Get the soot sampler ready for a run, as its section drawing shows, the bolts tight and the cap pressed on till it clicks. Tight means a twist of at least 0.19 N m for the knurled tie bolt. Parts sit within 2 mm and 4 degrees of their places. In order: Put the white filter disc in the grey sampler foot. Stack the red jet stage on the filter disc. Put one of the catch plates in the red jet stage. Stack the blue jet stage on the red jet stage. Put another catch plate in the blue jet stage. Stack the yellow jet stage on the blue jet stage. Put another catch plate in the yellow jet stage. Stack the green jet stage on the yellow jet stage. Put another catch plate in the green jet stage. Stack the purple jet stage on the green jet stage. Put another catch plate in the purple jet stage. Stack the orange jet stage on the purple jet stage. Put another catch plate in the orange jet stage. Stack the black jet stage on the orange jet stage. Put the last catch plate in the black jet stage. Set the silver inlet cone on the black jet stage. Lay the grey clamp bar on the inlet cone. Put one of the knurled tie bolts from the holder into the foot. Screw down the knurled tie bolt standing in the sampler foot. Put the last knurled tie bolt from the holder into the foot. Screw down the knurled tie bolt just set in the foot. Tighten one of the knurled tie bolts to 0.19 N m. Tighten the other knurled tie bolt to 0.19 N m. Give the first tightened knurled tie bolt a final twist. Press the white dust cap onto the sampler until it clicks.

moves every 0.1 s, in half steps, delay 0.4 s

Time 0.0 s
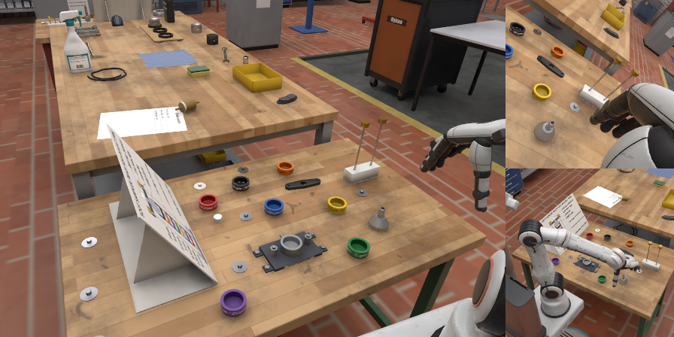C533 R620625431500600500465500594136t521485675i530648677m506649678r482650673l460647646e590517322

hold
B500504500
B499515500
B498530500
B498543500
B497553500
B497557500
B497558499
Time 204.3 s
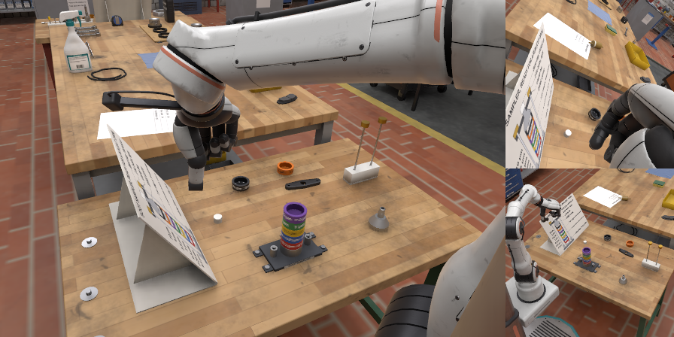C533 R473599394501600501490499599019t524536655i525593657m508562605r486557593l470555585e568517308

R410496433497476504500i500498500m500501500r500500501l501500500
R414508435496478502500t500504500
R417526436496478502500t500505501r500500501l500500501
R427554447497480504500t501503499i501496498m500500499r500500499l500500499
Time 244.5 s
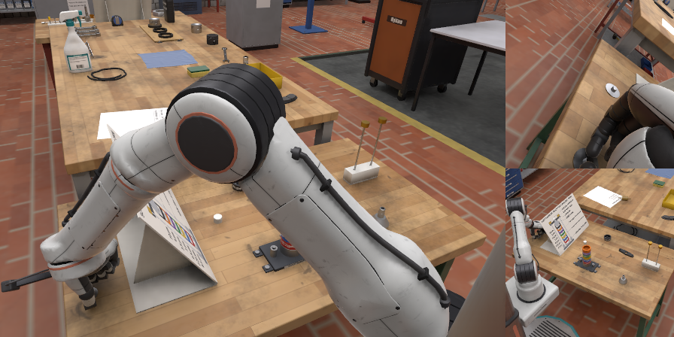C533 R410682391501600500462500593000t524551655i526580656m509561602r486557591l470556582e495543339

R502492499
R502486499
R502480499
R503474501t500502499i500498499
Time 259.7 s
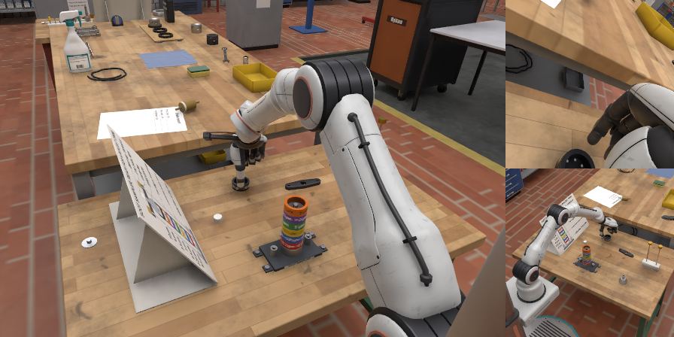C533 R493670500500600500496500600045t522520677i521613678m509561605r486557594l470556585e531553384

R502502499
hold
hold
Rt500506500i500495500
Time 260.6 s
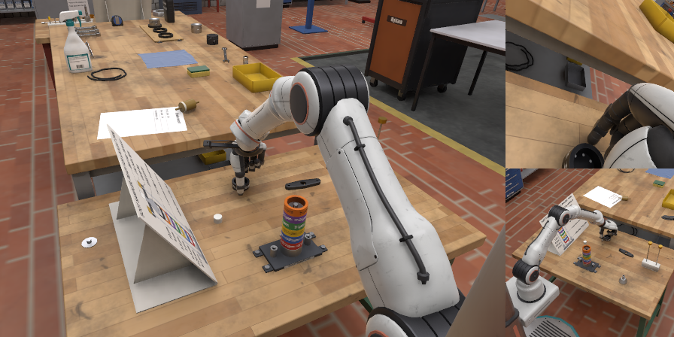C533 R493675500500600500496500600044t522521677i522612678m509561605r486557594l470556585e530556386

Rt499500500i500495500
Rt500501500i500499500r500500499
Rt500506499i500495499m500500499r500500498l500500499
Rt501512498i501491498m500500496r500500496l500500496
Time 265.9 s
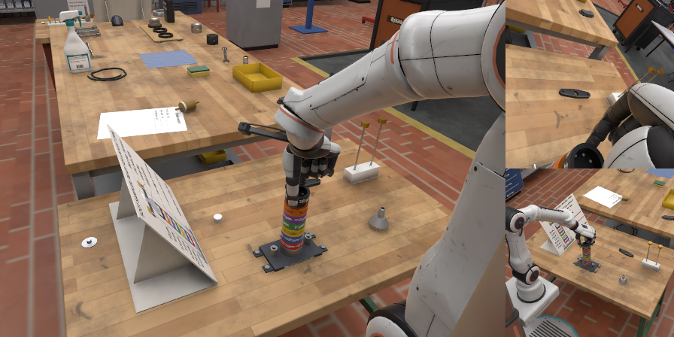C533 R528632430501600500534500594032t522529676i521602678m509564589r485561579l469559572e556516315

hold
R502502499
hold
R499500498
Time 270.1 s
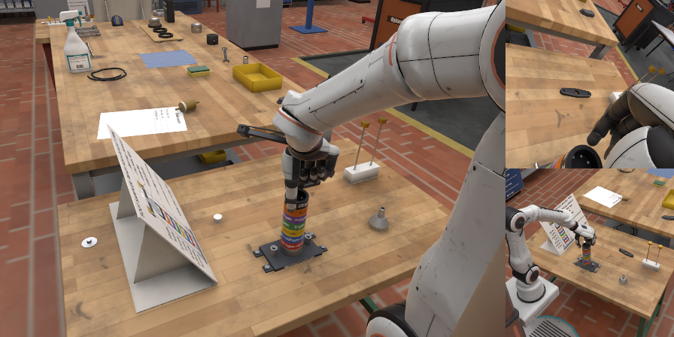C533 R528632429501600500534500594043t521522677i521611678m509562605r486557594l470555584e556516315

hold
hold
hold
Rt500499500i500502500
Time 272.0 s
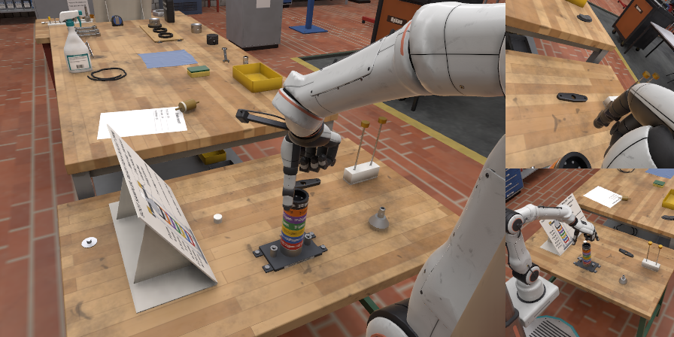C533 R527625429501600500534500594094t521488676i521644677m509562605r486557594l470555584e557516311

R426462498499490503500t500513500i500488500
R418462497499490503500t500512500i500488499
R414458497498490501500t500509498i500488489
R412458498498490501500t500509493i501488483
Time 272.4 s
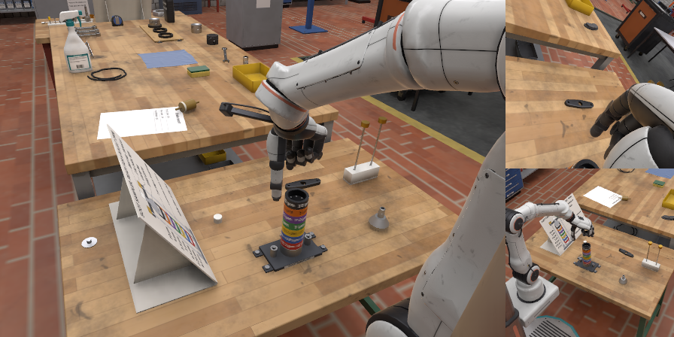C533 R517620429501600500530500595068t521505677i521626678m509562605r486557594l470555584e557516312

R409458497499490503500t500510486i502489481
R409460496499490503500t501508485i502490489
R410464495498490501500t501503491i502490495
R410468495498490501500t501506491i501491499
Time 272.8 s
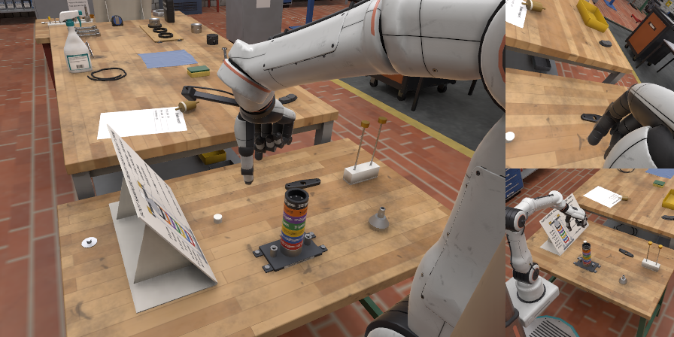C533 R499611429501600500523500597044t521520676i521608672m509562605r486557594l470555584e556516315

R406472495499490503500t502511494i501493500
R408476494499490503500t502511495i501495500
R407480492499490503500t502508498i501495500
R407484492501492502500t500505500
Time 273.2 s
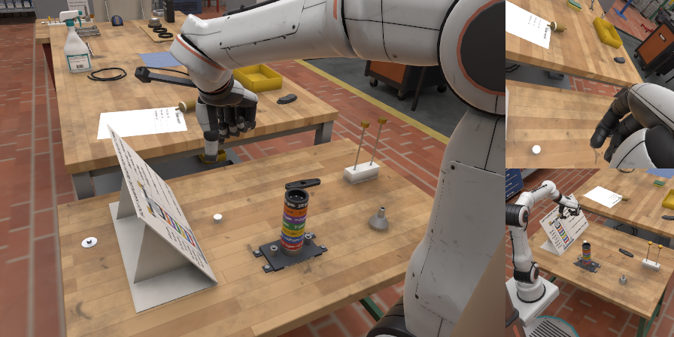C533 R479603428501600500516500599028t522529660i524595657m509562605r486557594l470555584e550516321

R406490495501492502500t500504500i500499500
R403492494499492503500t500500499i500497499m500500499r500500499l500500499
R402494492499492503500t500499500i500499500m500500501r501500500l501500500
R407494492501492502500t500504500l500500501
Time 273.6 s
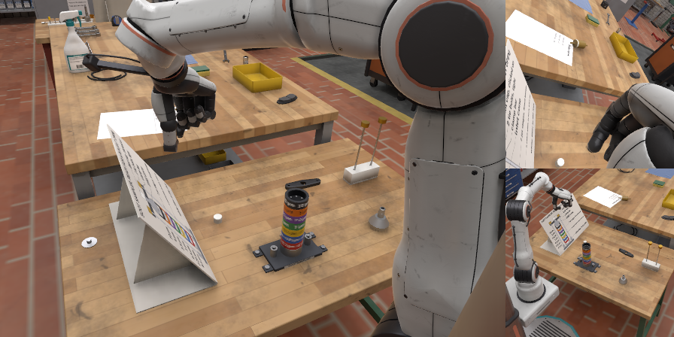C533 R459599426501600500510500600012t525541654i525588657m509562605r486557594l470555584e541518328

R407494492501492502500t500503499i500498499m499500500r500500499l501500500
R405492493499490503500t501507498i501494498m500500496r499500496l500501497
R405494493499490503500t501500500i500499500m500501500r499500500l500500499
R405494493500492504500t500502500i500498500m500500499r500500499
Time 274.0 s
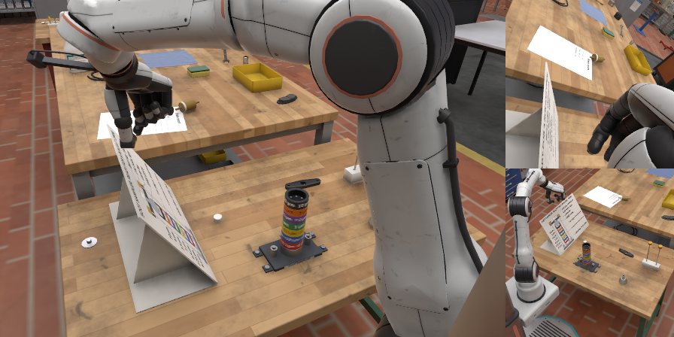C533 R437597425502600500504500600010t524542654i525586656m509561605r486557594l470555584e529522334

R404496491502492504500t499500501i499504501m500500503r500500502l500500502
R403500494501492502500l500500501
R409516496501492502500
R417534498500492504500r500500501
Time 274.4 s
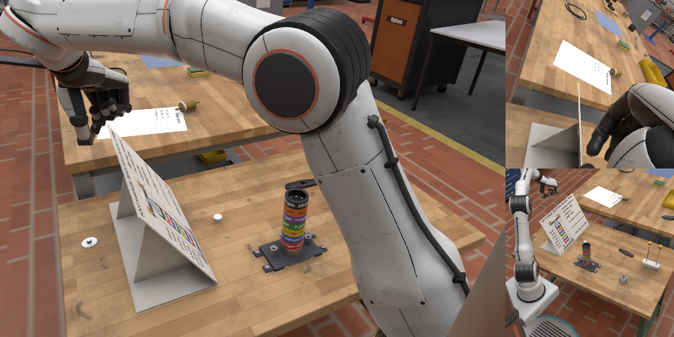C533 R416596423502600499498501600004t525547654i526583656m509562604r486557592l470556583e514530340

R432556501500494504500
R451572506501496502500
R471586509
R485592510502498504500
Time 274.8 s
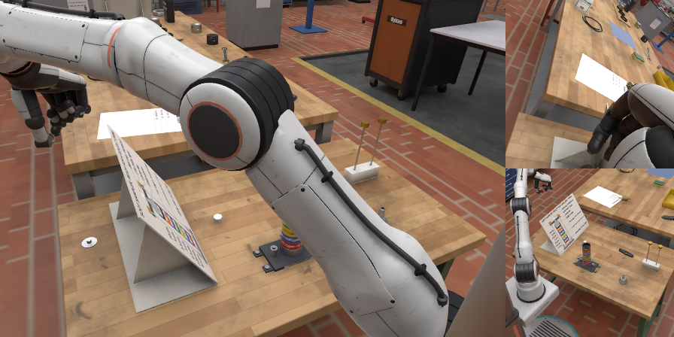C533 R395599422502600500492500600005t524547654i525586656m509562606r486557593l469556584e498544345

R499598510
R506596511
R511596512
R516594512
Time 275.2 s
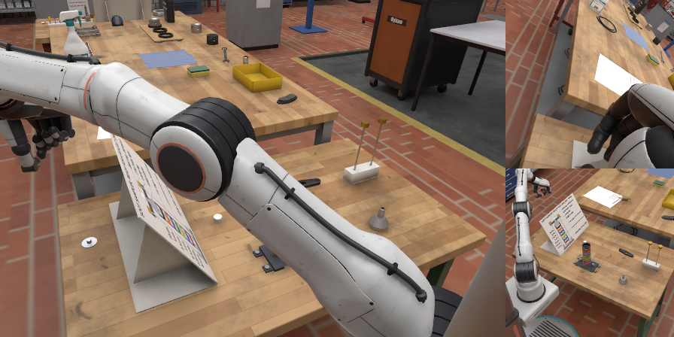C533 R385615423502600500490500599005t524547654i525586656m509562606r486557594l469555584e488557348

R520594516
R524594519
R529590520
R534586520
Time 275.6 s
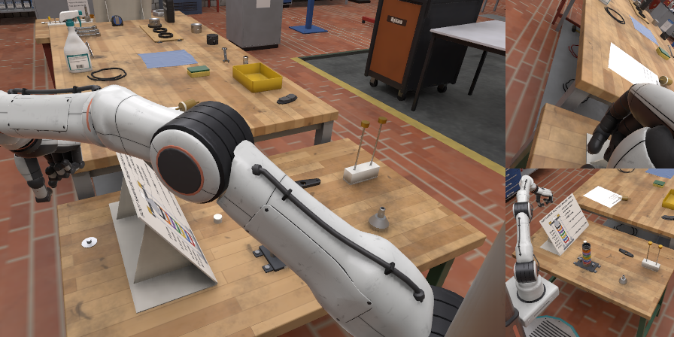C533 R386637426501600500489500599005t524547654i525586656m509562606r486557594l469555584e487558349

R533578518
R526572513
R514558508
R506546503
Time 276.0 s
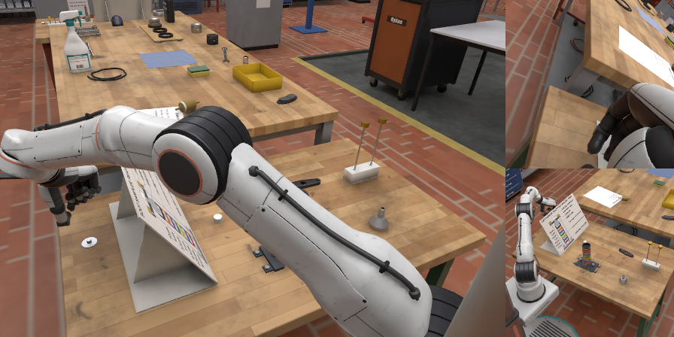C533 R390657430501600500489500599005t524547654i525586656m509562606r486557594l469555584e487561352

R504530500
R502516499
hold
R504500498
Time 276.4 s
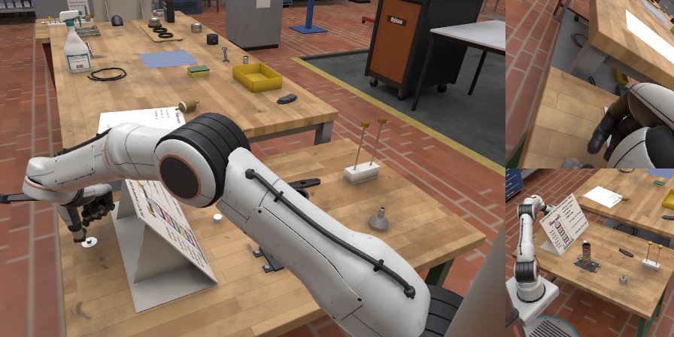C533 R394672433501600500489500599005t524547654i525586656m509562606r486557594l469555584e486565355

hold
hold
hold
hold
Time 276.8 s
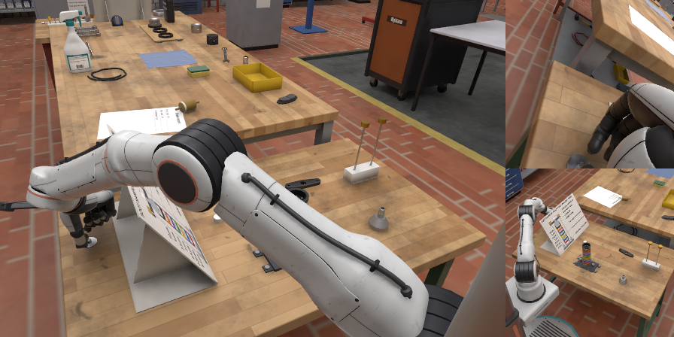C533 R394676433501600500489500599005t524547654i525586656m509562606r486557594l469555584e485567356

hold
hold
R504496500
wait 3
R501502497
R501506497
R501508497
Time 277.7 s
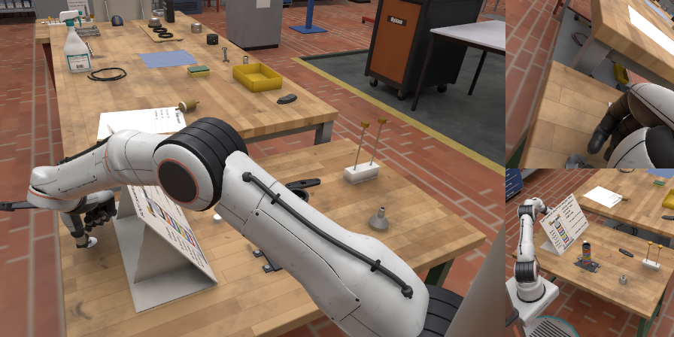C533 R395676433500600500489500599005t524547654i525586656m509562606r486557594l469555584e486567355

R501508497
R501508497
R502508499
R502506499
R502506499
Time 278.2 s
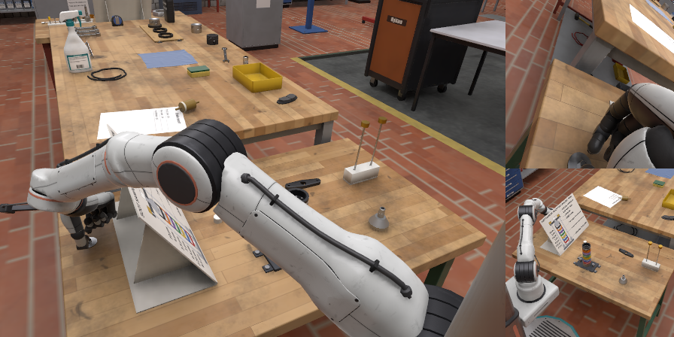C533 R394677432501600500489500599005t524547654i525586656m509562606r486557594l469555584e485568356

R502504499
R502502499
R502500499
R502502499
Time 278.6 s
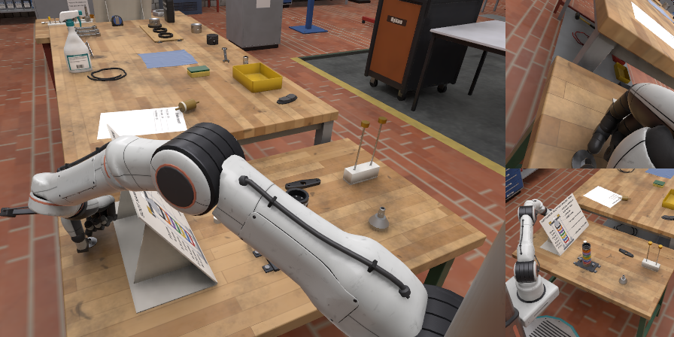C533 R394680432501600500489500599005t524547654i525586656m509562606r486557594l469555584e485569356

hold
R503500501
hold
hold
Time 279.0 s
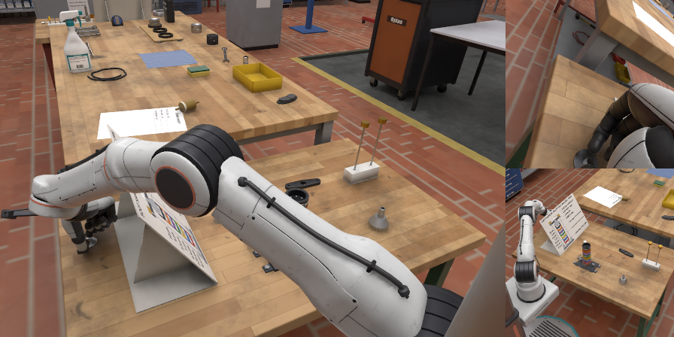C533 R394681432501600500489500599005t524547654i525586656m509562606r486557594l469555584e484570356

hold
Rt500505500i500495500
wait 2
Rt500503500i500495500
Rt500498500
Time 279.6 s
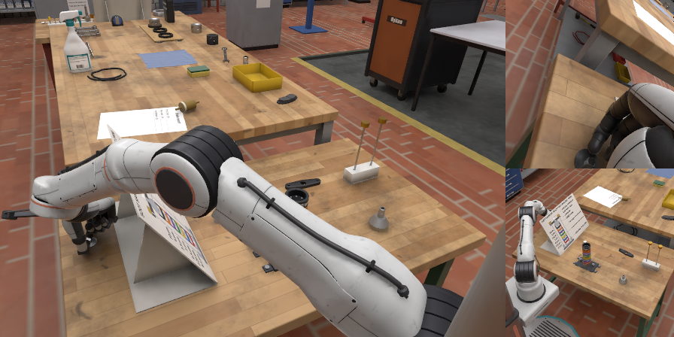C533 R394682433501600500489500599005t524548654i525586656m509562606r486557594l469555584e484570356

Ri500499500
Rt500500499i500499499m500500497r500500498l501500498
Rm500500496r500500496l501501496
Rt501503500i501498499m500499495r500500496
R504496498m500500496r500500496l500501497
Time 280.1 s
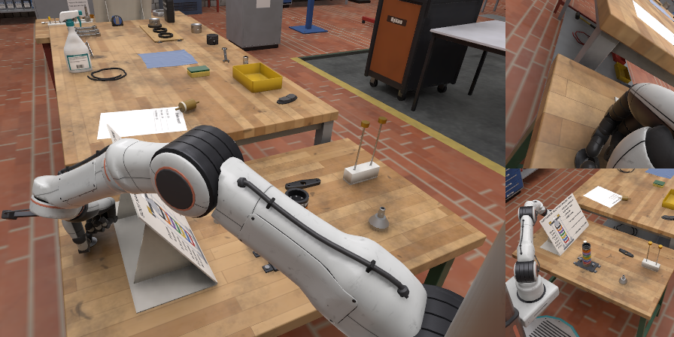C533 R394681433500600500489500599000t524552655i526581657m509561606r486557594l469555584e484570356

R504492498i500498499m500500496r500501497l500501497
R502488499t500502499m500501497r500501497
R502482499
R502478499m500501499
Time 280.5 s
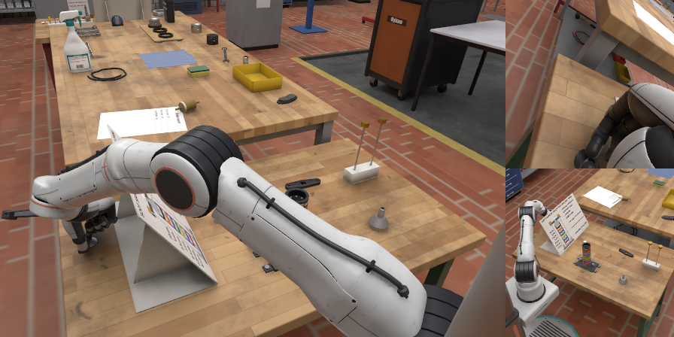C533 R394682432501600500489500599000t524551654i526580656m509561601r486557590l470556581e484570356

R502472499r500501499
R502472499
R504476498
R504486498
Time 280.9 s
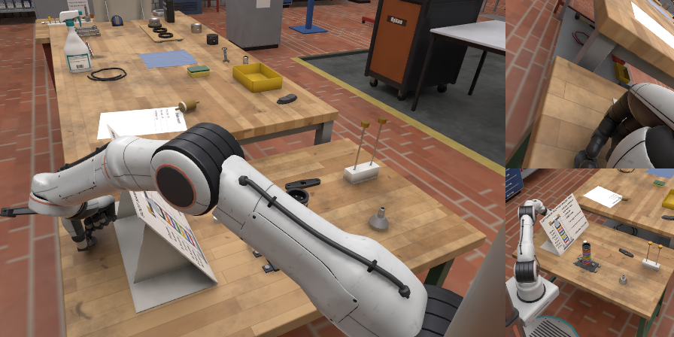C533 R394679432500600500489500599000t524552654i526579656m509562598r486558587l470557578e485569356

hold
hold
hold
R502490499
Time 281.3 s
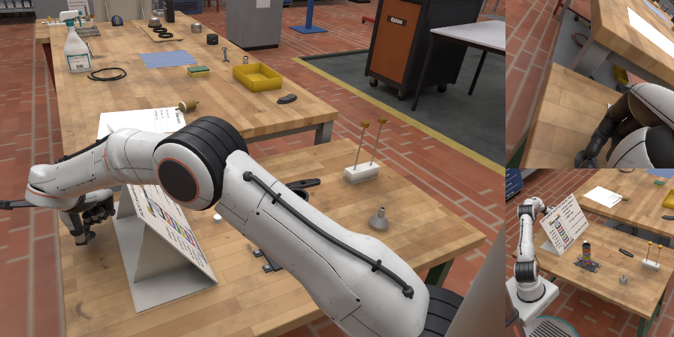C533 R394674432500600500489500599000t524552654i526579656m509562597r486559586l470557578e486566355

R498484496
R494472494
R491464491
R487448489
R486438487
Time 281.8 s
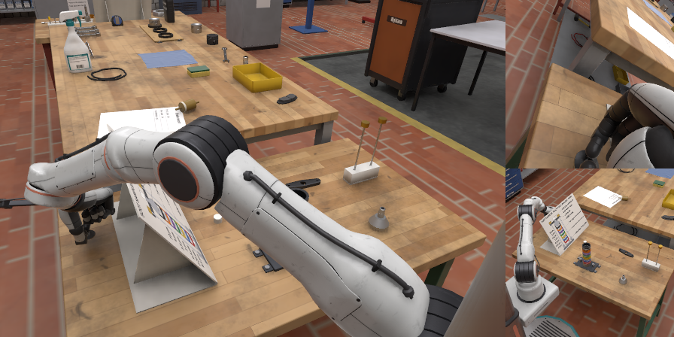C533 R394673432500600500489500599000t524552654i526579656m509562597r486559586l470557578e486566355

R482426485
R481416483
R483406482
R487404484
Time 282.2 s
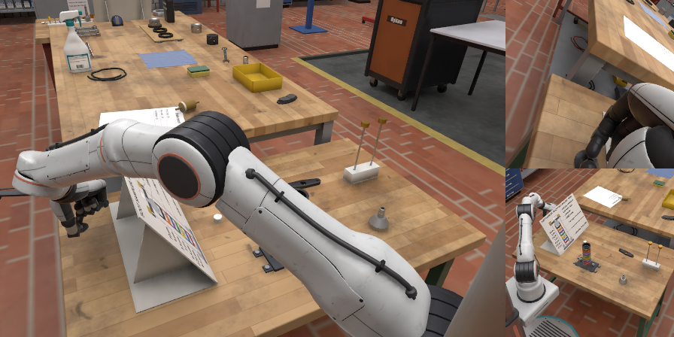C533 R391665431500600500489500599000t524552654i526579656m509562597r486559586l470557578e486564353

R490404485
R492404486
R495402487
R498404488
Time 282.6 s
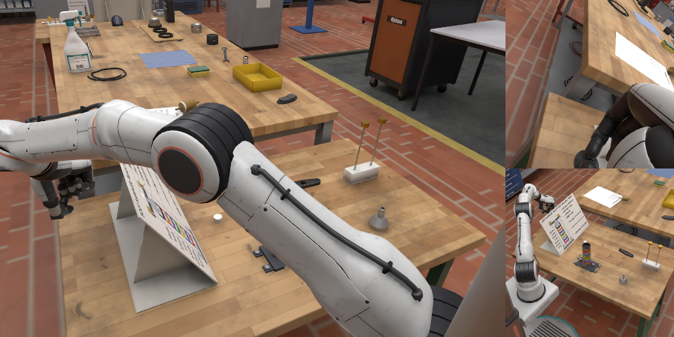C533 R387647427500600501489499599000t524552654i526579656m509562597r486559586l470557578e487559350

R500402488
R506404490
R518404490
R532412492499502498500
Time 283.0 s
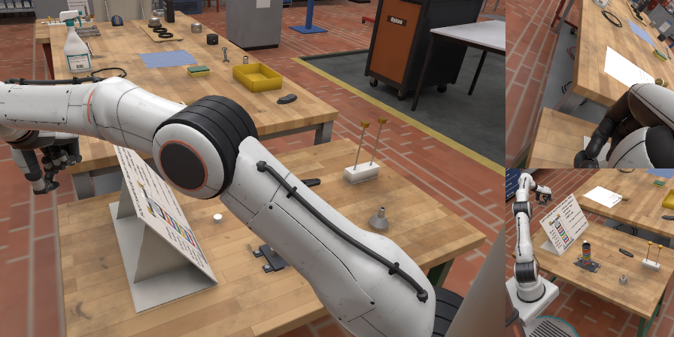C533 R385626424500600501489499599000t524552654i526579656m509562597r486559586l470557578e488556348

R552424494497504499500
R571440497498506501500
R588460502500506500500
R596478504499506498500
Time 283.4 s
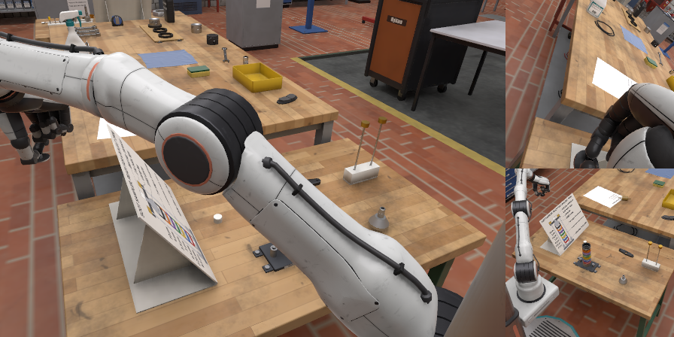C533 R387606422500600501489499599000t524552654i526579656m509562597r486559586l470557578e490553347

R596494504499508498500
R597500506499508498500
R596500504501508497500t500502499i500499500
R599500505501508497500
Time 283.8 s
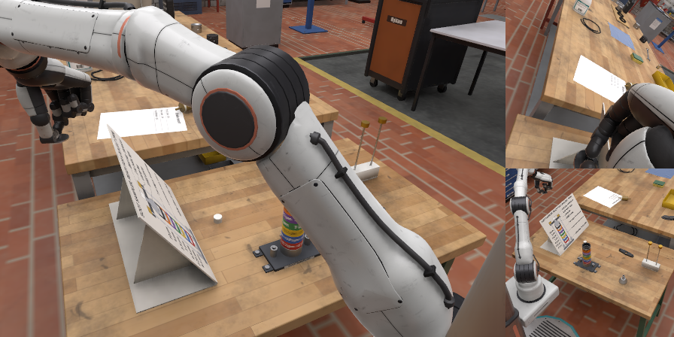C533 R402595422500600500493500600000t524552654i526579656m509562597r486559586l470557578e501540344

R596500504499508498500
R597500506499508498500i500498499
R597502506499506498500
R599500505499506498500
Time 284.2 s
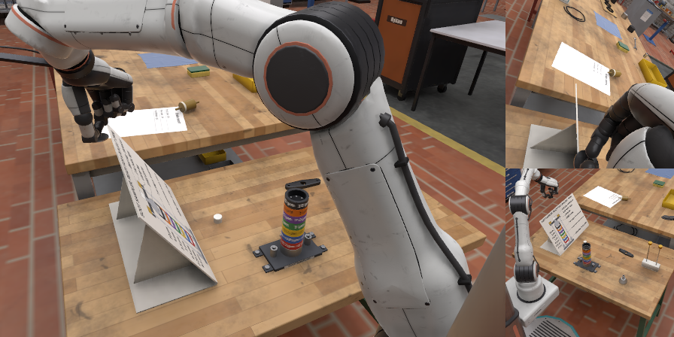C533 R423595424500600500499500600000t524552654i526579656m509562597r486559586l470557578e517528339

R598500503501508497500
R596500504501508497500
R596502504499508498500
R597504506499508498500
